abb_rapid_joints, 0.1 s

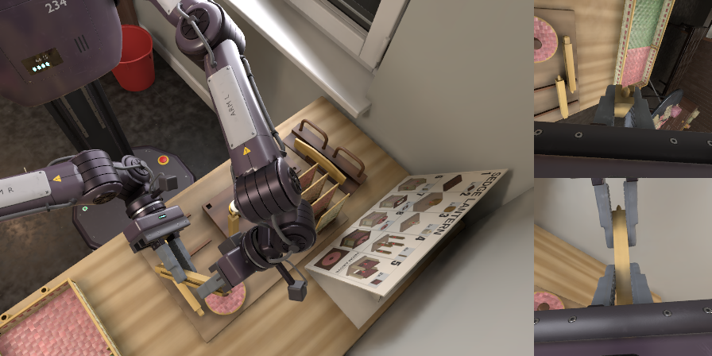R joints 88 27 -108 110 -35 -84 -81, 601 -50 254, 97 -9 -22, 8 -75 66, 17. L joints 98 -3 -120 25 -56 71 -39, 653 -32 269, -17 -66 -73, 8 -75 66, 17. Torso joints 743. Base. Camera 786 -74 943, -31 34 -89, 64 76 7
T_ROB_R: MoveAbsJ [88.1,27.4,-108.0,109.6,-35.1,-84.2,-80.8], vmax, fine, tool0;
T_ROB_R: g_MoveTo 17.1;
T_ROB_L: MoveAbsJ [97.9,-2.7,-119.8,24.8,-56.1,70.9,-38.7], vmax, fine, tool0;
T_ROB_L: g_MoveTo 17.3;
Set_torso [743.1];
Set_base [0.0,0.0,0.0];

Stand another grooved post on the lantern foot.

T_ROB_R: g_MoveTo 34.0;
T_ROB_L: MoveAbsJ [97.9,-2.7,-119.7,24.8,-56.1,70.8,-38.8], vmax, fine, tool0;
T_ROB_L: g_MoveTo 0.4;
